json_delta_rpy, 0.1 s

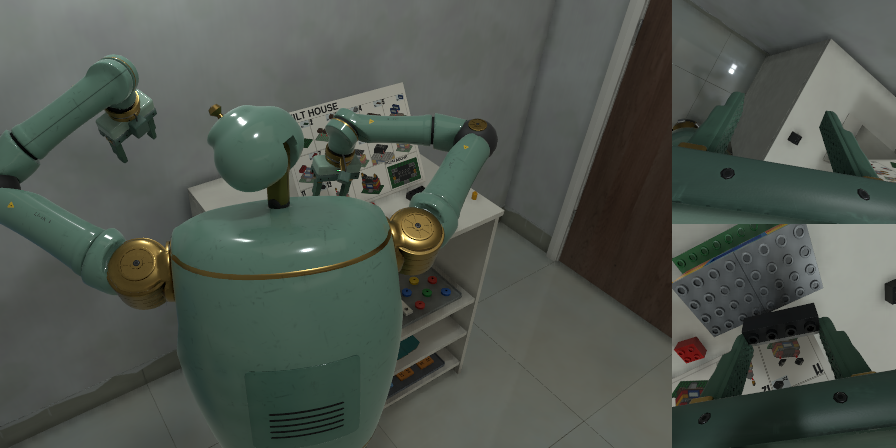R 511 -160 122, 12 15 -98, -17 98 13, 63. L 507 268 318, 43 0 -90, 61 -74 29, 73. Base. Camera -614 73 926, 77 -17 -61, -21 -98 2

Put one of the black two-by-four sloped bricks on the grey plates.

{"right": {"position": {"x": -2.9, "y": -4.2, "z": -2.0}, "rotation": {"roll": 0.2, "pitch": 0.4, "yaw": 2.0}, "grip": 0.48}}
